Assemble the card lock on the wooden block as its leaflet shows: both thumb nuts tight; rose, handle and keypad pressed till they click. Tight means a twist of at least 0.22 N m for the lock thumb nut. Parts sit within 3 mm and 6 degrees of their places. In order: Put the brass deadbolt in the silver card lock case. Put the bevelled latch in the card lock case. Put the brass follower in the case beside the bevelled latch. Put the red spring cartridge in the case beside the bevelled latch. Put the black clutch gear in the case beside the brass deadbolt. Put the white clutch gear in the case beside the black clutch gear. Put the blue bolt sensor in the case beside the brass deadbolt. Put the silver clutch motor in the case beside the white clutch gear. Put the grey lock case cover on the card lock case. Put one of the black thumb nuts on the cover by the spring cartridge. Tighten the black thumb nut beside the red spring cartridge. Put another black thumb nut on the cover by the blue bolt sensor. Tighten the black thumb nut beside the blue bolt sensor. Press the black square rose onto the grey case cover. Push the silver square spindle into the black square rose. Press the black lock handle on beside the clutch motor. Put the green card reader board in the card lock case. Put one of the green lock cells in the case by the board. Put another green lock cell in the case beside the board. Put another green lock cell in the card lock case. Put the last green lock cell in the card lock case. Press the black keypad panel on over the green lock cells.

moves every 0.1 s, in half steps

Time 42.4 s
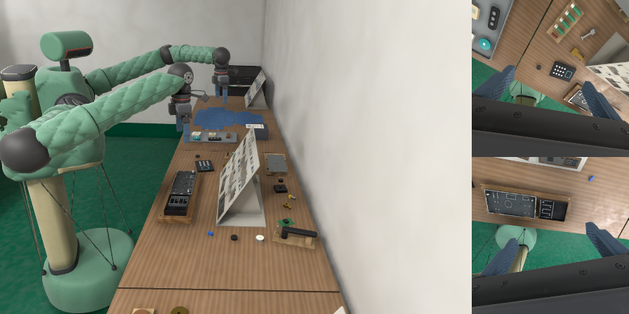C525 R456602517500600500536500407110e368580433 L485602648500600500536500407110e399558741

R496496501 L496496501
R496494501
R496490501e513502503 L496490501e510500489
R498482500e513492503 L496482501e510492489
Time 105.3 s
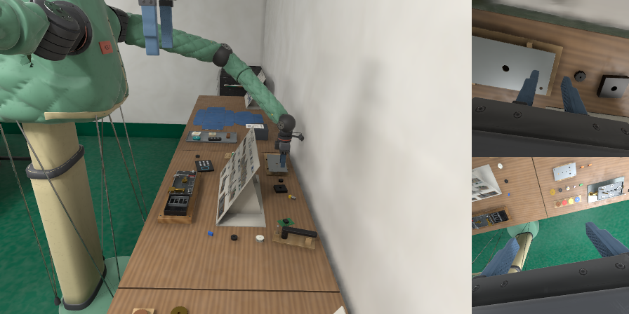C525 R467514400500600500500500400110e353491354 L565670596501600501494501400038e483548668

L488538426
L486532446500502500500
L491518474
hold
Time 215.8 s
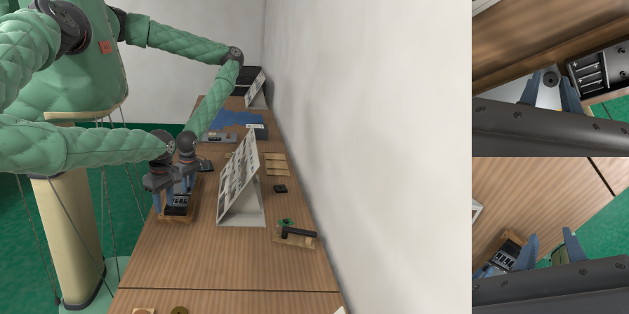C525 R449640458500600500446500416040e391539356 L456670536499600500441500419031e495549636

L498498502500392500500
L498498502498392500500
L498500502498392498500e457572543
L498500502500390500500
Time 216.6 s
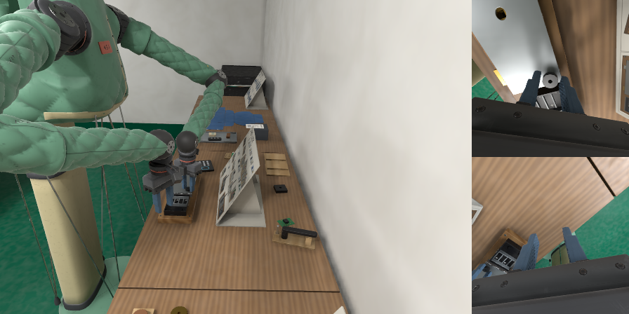C525 R449640458500600500446500416040e391539356 L456670536499600500590500456031e476579655

L498500502500402500500
L498500502500394500500e448562518
L498498502500392498500
L498498502500394498500
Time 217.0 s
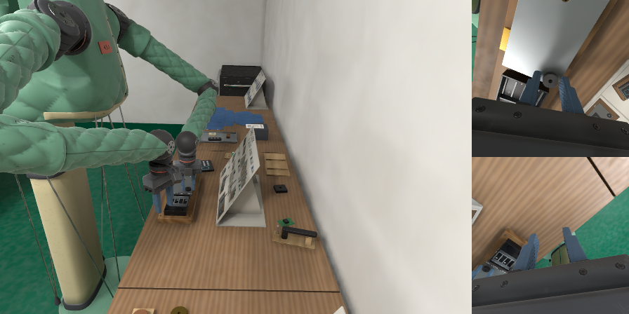C525 R449640458500600500446500416040e391539356 L456670536499600500595501532031e464592660

L498498502500390500500
L498498502500392500500
L498500502500390498500e439560498
L498500502500390498500
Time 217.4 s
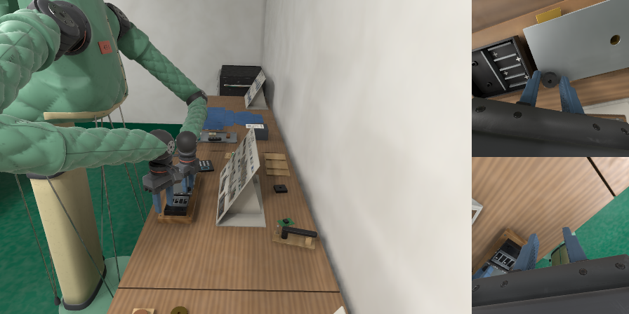C525 R449640458500600500446500416040e391539356 L456670536499600500539500592031e449606662

L498498500500392500500
L498498502500392500500
L498498502500410498500
L498498502500440498500
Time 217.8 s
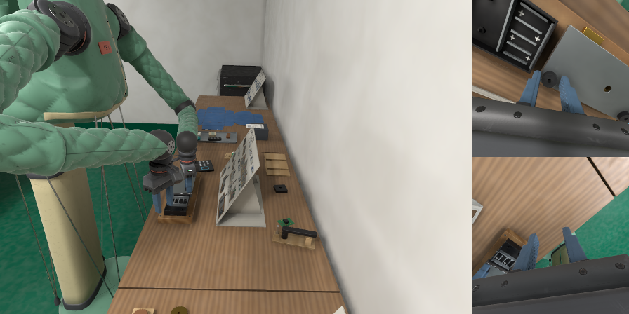C525 R449640457500600500446500416040e391539356 L456670536499600499464500593031e433619661

L500498500500470500500
L500498502500488500500
hold
L498498502500500500469
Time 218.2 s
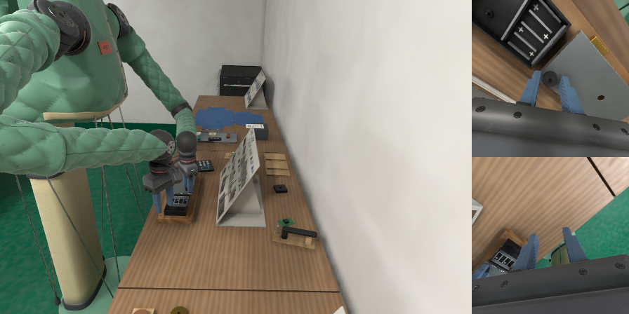C525 R449640457500600500446500416040e391539356 L456670536500600499451500587031e430621660

hold
hold
hold
L498498502500502498500
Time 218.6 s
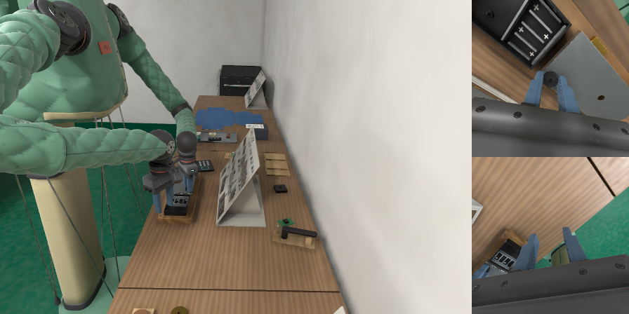C525 R449640457500600500446500416040e391539356 L456670536499600500451500587024e430621660

L498498502500532498500
L498498502500574500500e562456508
L498498502500598500500
L498498502500602500500
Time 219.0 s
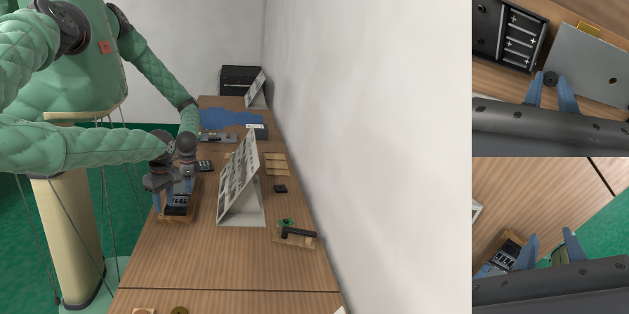C525 R449640458500600500446500416040e391539356 L456670536500600500494500600023e441613661

L495498503500606500500
L495498503500604500500
L497498504500602500500e571438493
L497498504498606500500
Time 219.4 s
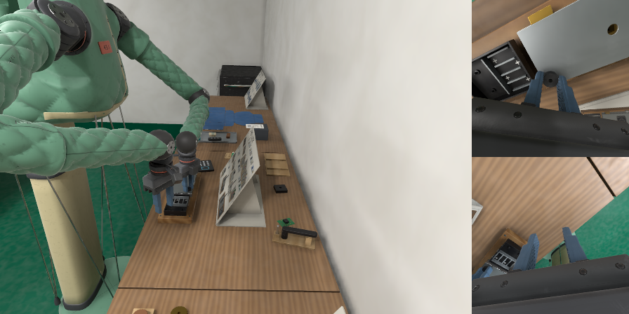C525 R449640457500600500446500416040e391539356 L456670536500600500560500580023e456601661

L497498504498604500500
L497498504500604500500
L497498504500602500500e563436478
L497498504500602500500
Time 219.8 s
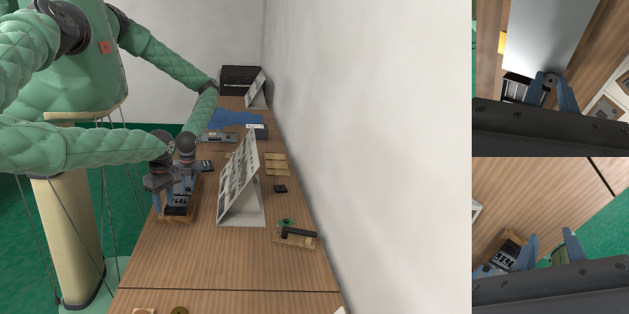C525 R449640458500600500446500416040e391539356 L456670536500600499600501505023e469587658

L497498504500604498500
L497498504500606498500
L497498504500604498500e556430462
L499498504500604498500
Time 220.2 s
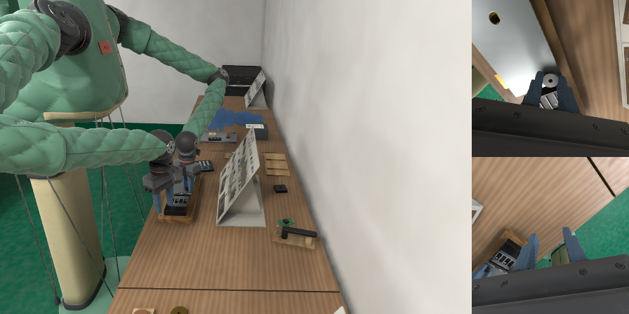C525 R449640458500600500446500416040e391539356 L456670536500600499574500432023e480573652

L499498504500604498500
L499498504500606498500
L499498504500606498500
L500498502500602498500e544426439
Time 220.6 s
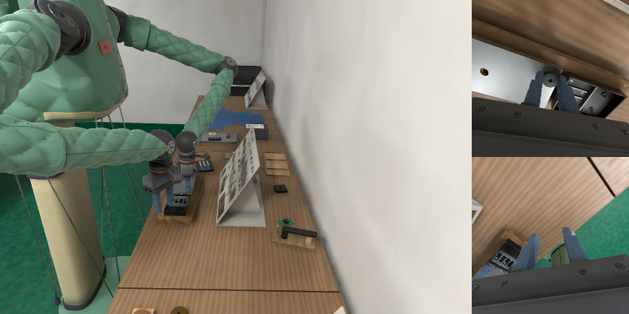C525 R449640457500600500446500416040e391539356 L456670536499600499504499400023e490558643

L500498502500604498500
L500498502500606498500
L500498502498606498500
L500500502498606498500
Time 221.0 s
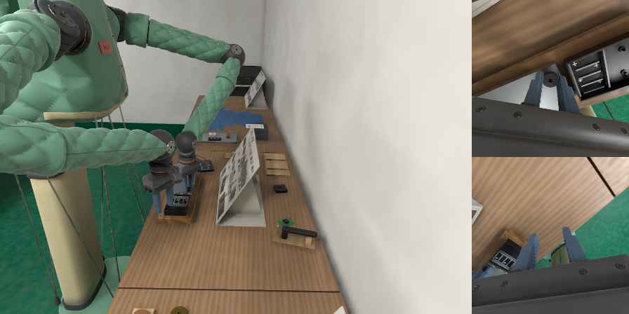C525 R449640457500600500446500416040e391539356 L456670536499600500432499427023e498542630

L498498502500604498500e527422414
L498498502500604498500
L498498502500584498500e511458445
L498498502500558498515e503490484
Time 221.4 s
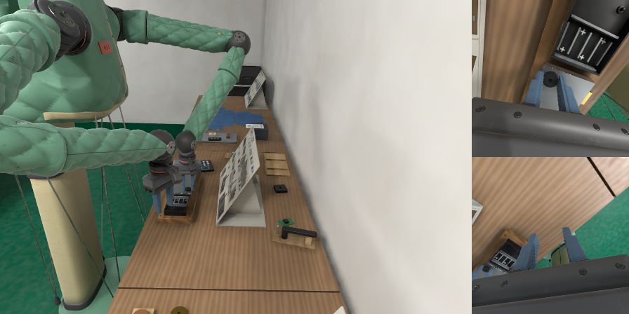C525 R449640457500600500446500416040e391539356 L456670536499600500400499491023e502528615

L498498502500532500508
L498498502500512500500
L498498502
hold
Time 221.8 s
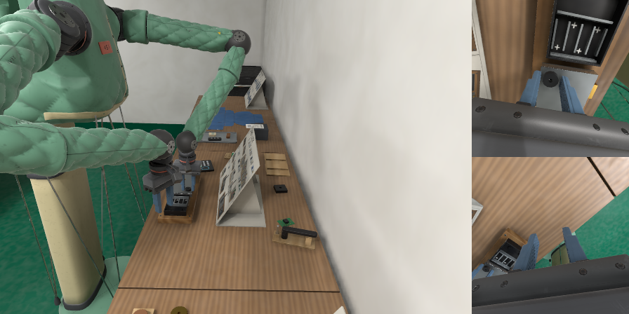C525 R449640458500600500446500416040e391539356 L456670536499600500400499506031e502528614

hold
hold
hold
hold
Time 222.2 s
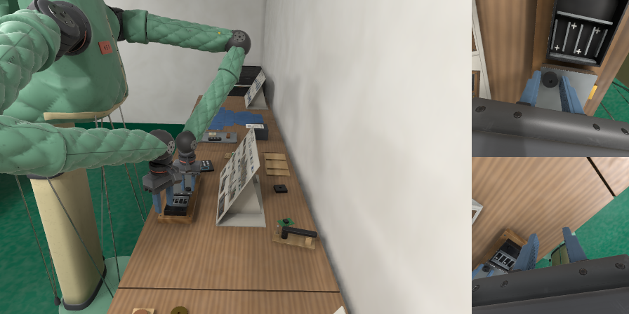C525 R449640457500600500446500416040e391539356 L456671536499600500400499506031e502528614

L500498502500486500500e494532533
L500498502500464500500e485562566
L497498504498432500500
L497498504500406498500
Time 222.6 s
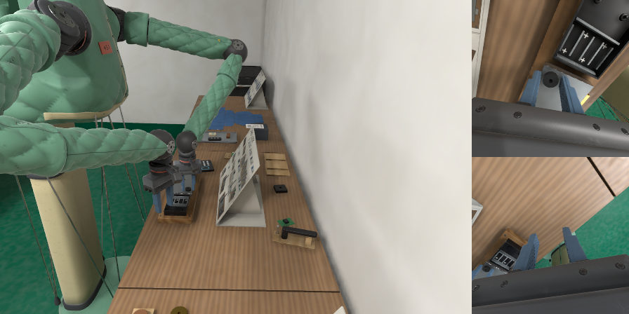C525 R449640458500600500446500416040e391539356 L456670536499600500405499468031e499538626

L498498502500394500500
L498498500500392500500
L498500502500390500500
L498500502500390500500
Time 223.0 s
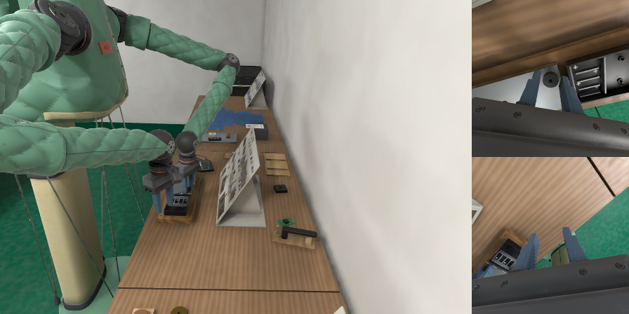C525 R449640457500600500446500416040e391539356 L456670536499600500460500408031e492556641

L498498502500390500500
L500498502500392498500
L498500502500390498500
L498500502500392498500
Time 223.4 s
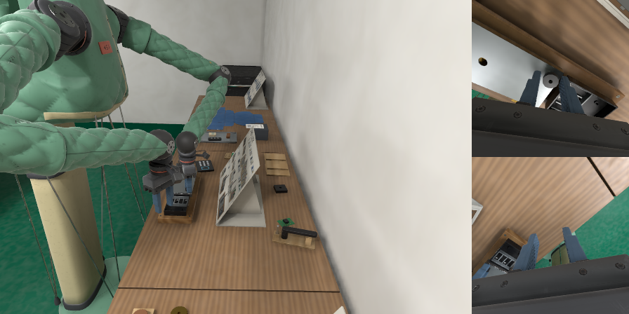C525 R449640458500600500446500416040e391539356 L456671536499600500540500408031e481572652

L498498502500398500500e466548520
L498498502498402500500
L500498500500400498500e458552518
L498500502500396500500
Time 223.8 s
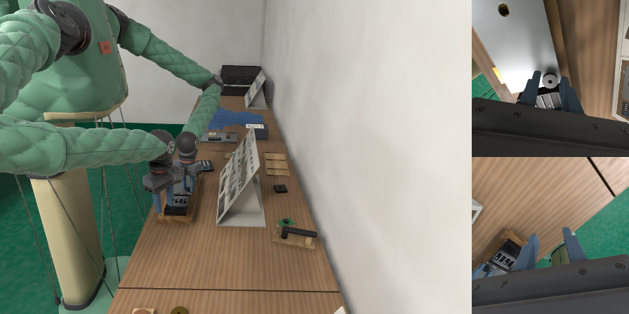C525 R449640457500600500446500416040e391539356 L456671536499600500589501454031e472584657

L498498502500392500500
L495498503500390500500
L498498502500392498500
L498500502500392498500e442558503
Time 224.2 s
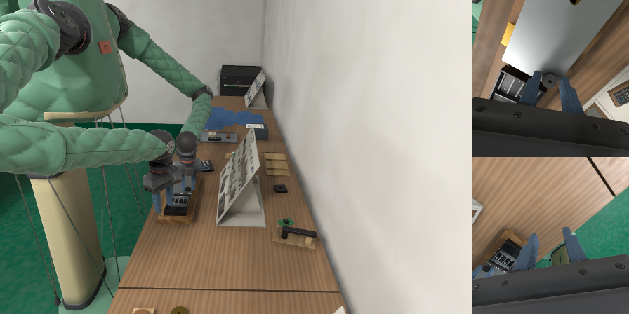C525 R449640458500600500446500416040e391539356 L456670536499600500590501543031e458598661

L498500500500390498500
L498498500500390500500
L498498502500390500500
L500498502500392498500
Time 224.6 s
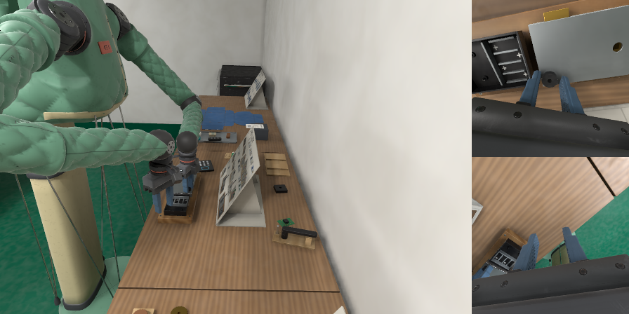C525 R449640457500600500446500416040e391539356 L456670536499600499538501592031e443612662

L498498502500392498500
L498498502500394500500
L498500502500410500500e457534481
L498500502502440500500e496508489
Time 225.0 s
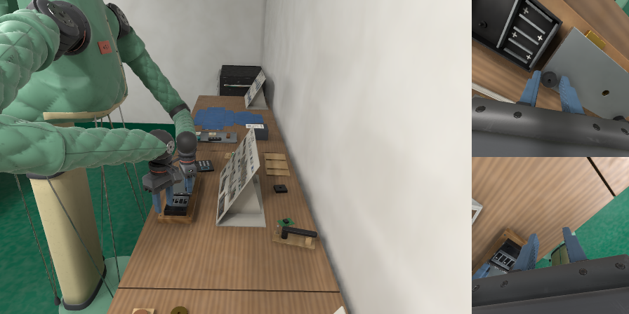C525 R449640457500600500445500416040e391539356 L456671536499600499458500591031e428623659

L500498500500468498500e511496494
hold
L500496502500498500500
L498496502500500500469
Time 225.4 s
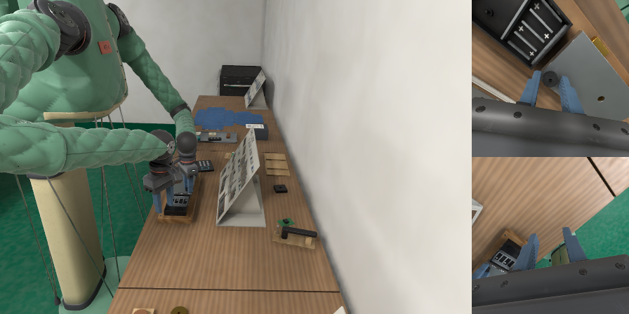C525 R449640458500600500446500416040e391539356 L456671536500600500450500586031e429622659

hold
hold
hold
L497498504500502500500
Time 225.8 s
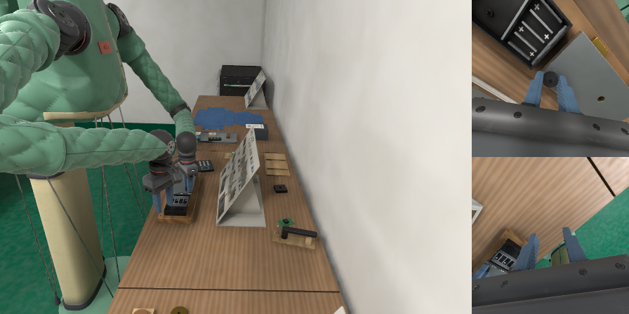C525 R449640457500600500446500416040e391539356 L456671536500600500450500586023e429622659

L497498504500532500500
L498498502500574500500
L498498502500596500500
L498498502500602500500
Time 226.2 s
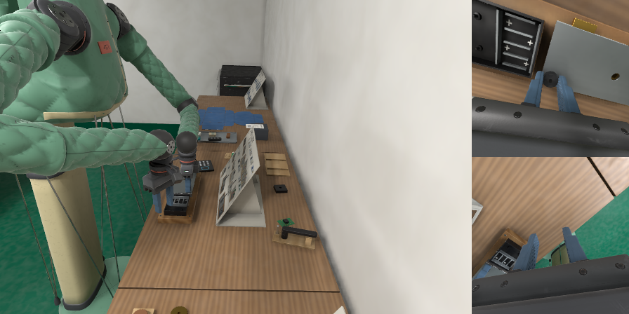C525 R449640458500600500446500416040e391539356 L456671536500600499494501600023e438615661

L497498504500604500500
L497498504500608500500e578436499
L497498504500604498500
L497498504500606498500
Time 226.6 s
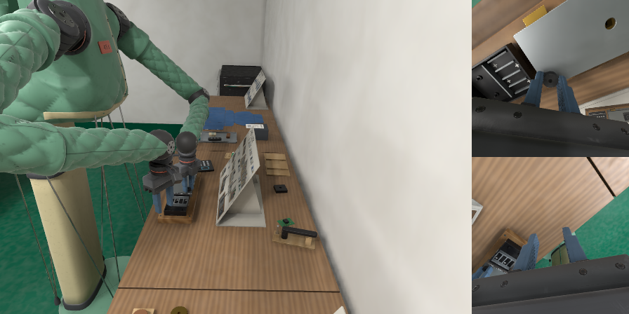C525 R449640457500600500446500416040e391539356 L456671536500600500573501569023e454602661

L497498504500606500500
L497498504500608500500
L497498504500606500500e567434480
L499498504500604498500
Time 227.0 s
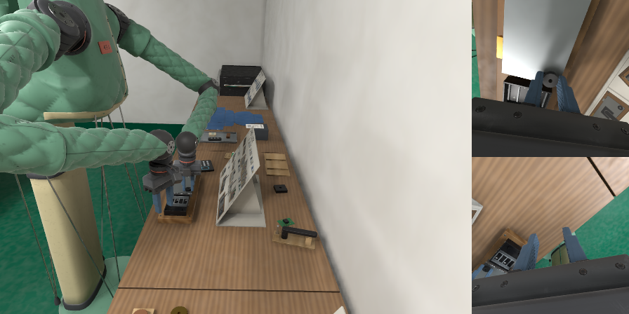C525 R449640458500600500446500416040e391539356 L456671536499600500600501495023e467589659

L499498504500604498500
L499498504500604498500
L499498504500604498500e557430466
L499498504500604498500
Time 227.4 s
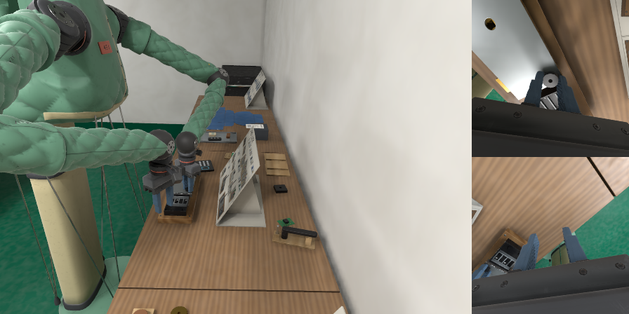C525 R449640458500600500446500416040e391539356 L456671536499600500567500426023e479575653

L499498504500606498500
L499498504500604498500
L499498504500604498500e549426448
L499498504500606498500
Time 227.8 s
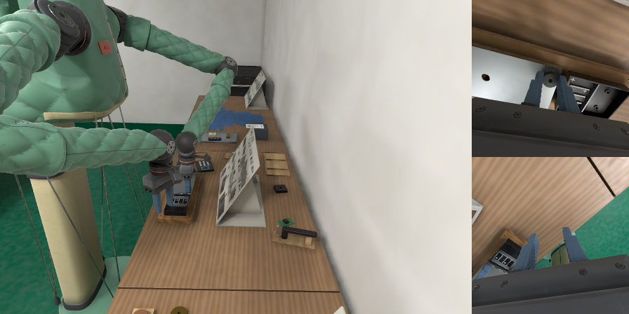C525 R449640458500600500446500416040e391539356 L456671536499600500495500400023e489560644

L499498504500606498500
L500498502500606498500
L500498502500604498500
L500498502498604498500e533420425
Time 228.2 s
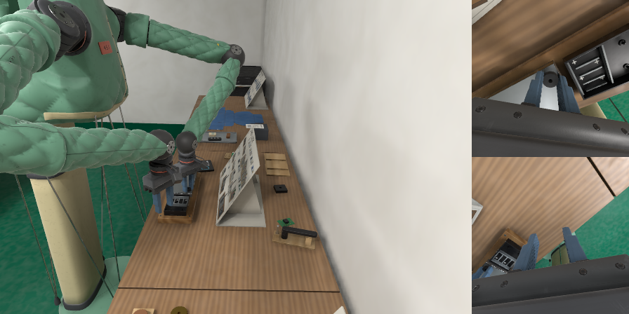C525 R449640458500600500446500416040e391539356 L456671536499600500425499434023e497545631

L500498502498606498500
L500498502500604498500
L500498502500586498500e512458449
L500498502500562498514e503490484
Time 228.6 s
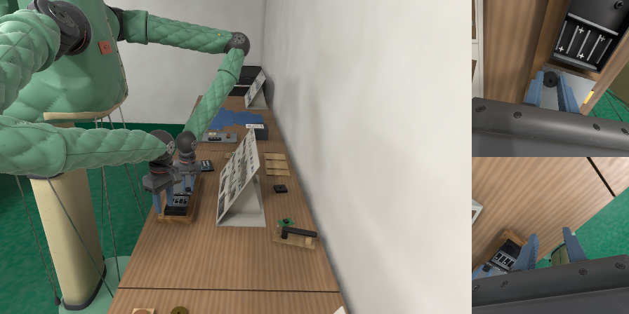C525 R449640457500600500446500416040e391539356 L456671536499600500400499496023e501530617

L499498504500534498508
hold
hold
L496498499500500500500
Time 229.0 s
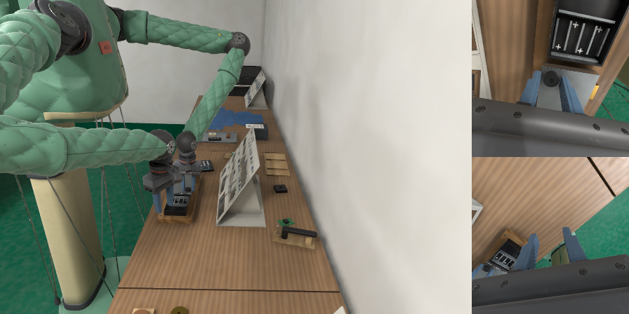C525 R449640458500600500446500416040e391539356 L456671536500600500400500506031e501530616

hold
hold
hold
hold
L497498504500484500500
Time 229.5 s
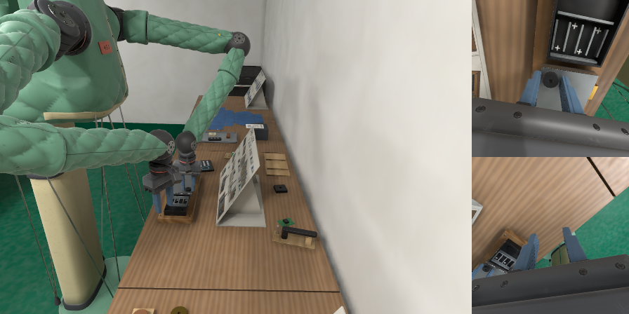C525 R449640457500600500446500416040e391539356 L456671536500600500400500506031e502530616

L498498502500466500500e488550553
L497498504500444500500e476580581
L497498506500426500500
L497498504498414500500
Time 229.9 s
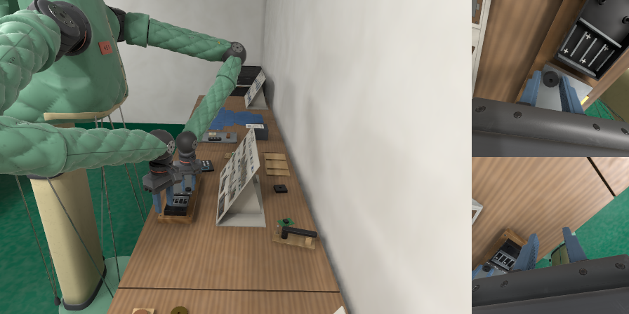C525 R449640458500600500445500416040e391539356 L456671536499600500406499466031e498543630

L498500500500402498500
L498500500500392500500
L498498500500394500500
L498498502500390500500
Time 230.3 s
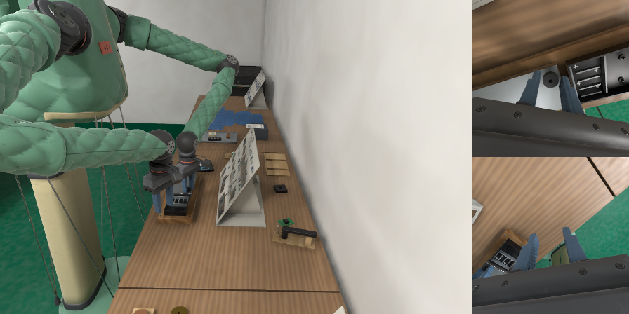C525 R449640457500600500446500416040e391539356 L456671536499600500448499415031e489559644

L498498502500390498500
L497500504500392498500
L497500504500390500500
L500498502498394500500e461552523
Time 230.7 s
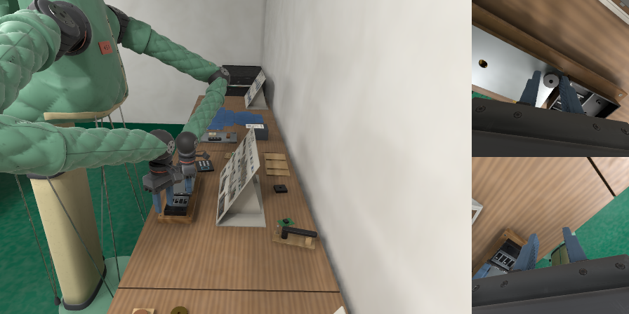C525 R449640458500600500446500416040e391539356 L456671536499600500528500404031e479576653

L500498502500398498500
L498498500500404498500e460548515
L496500501500398500500
L498498502500392500500
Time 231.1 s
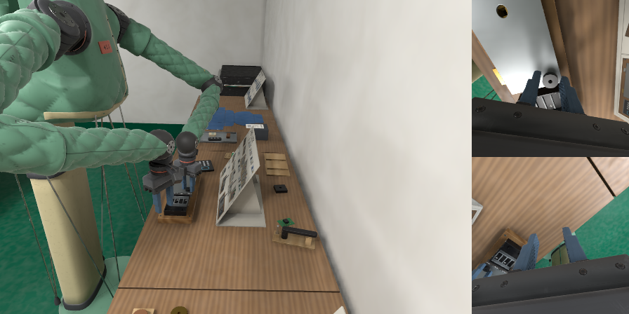C525 R449640457500600500446500416040e391539356 L456671536499600500592501461031e469587658

L498498502500392500500
L500498502500390498500
L498500502500392498500
L498500502500392498500
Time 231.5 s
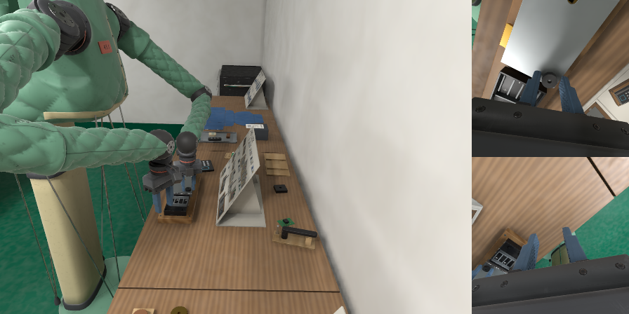C525 R449640458500600500446500416040e391539356 L456671536499600500591501541031e455601661

L498498502500390498500e438558496
L498498502500390500500
L498498500500392500500
L498498500500390500500
